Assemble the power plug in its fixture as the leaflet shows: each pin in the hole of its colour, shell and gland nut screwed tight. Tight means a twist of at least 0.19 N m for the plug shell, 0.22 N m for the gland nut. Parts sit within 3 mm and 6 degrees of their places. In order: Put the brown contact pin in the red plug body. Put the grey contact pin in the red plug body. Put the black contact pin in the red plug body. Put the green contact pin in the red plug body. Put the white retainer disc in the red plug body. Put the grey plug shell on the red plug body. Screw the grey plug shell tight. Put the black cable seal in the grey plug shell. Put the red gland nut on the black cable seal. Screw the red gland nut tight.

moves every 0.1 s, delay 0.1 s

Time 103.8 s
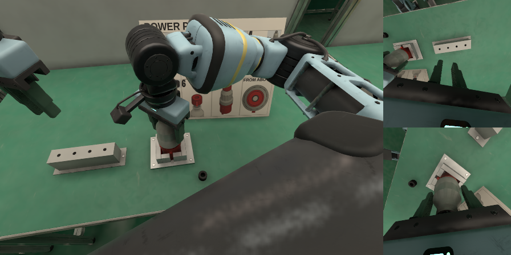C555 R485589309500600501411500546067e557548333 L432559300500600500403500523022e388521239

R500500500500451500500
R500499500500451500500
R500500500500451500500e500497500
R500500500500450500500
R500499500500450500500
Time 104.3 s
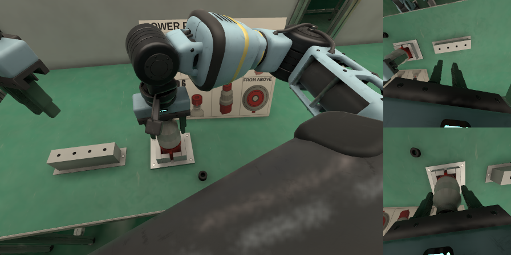C555 R485589309500600500409500458067e558547333 L432559300500600500403500523022e388521239

R500499500500450500500
R500499500500450500500
R500500500500450500500e500497500
R500500500500450500500
R500499500500450500500
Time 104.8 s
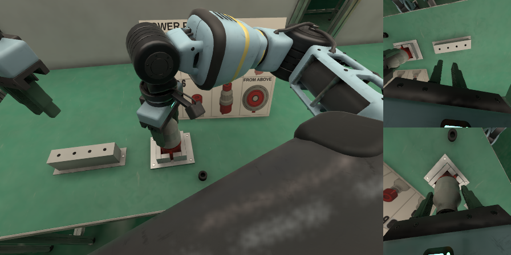C555 R485589308499600500480500402067e558547333 L432559300500600500403500523022e388521239

R500499500500450500500
R499500500501450500500
R500500500501450500500e499497500
R500500500500450500500
R500499500500450500500
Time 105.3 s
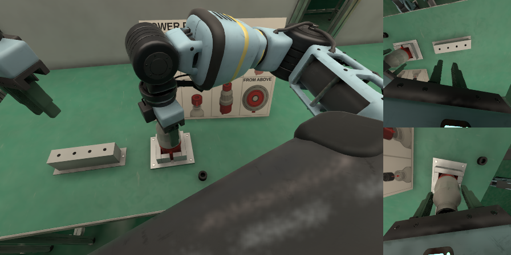C555 R486588308500600500567500426067e558546333 L432559300500600500403500523022e388521239

R500500500500450500500
R500500500500450500500
R500500500500450500500e500497500
R500499500500450500500
R500499500500450500500
